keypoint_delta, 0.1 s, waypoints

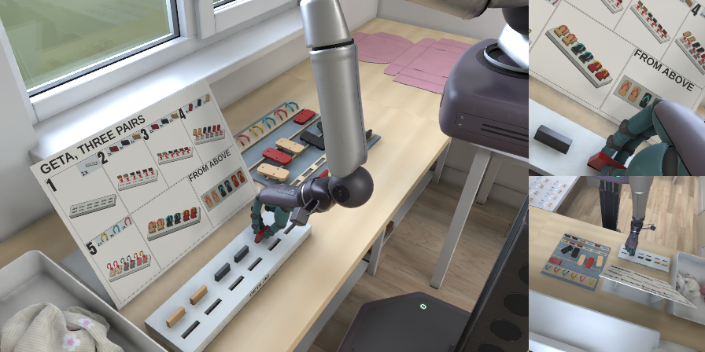R -2 653 661, -28 96 4, -76 -24 61, 3, tips 15 36 124, 24 54 126, 6 54 126, -10 43 56, -22 42 51. Base. Camera 703, 0 61 79, 100 0 0

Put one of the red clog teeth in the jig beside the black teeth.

R502500500499500502506503497t502512496i498493497m500493497r501499500l500500500 B500500500
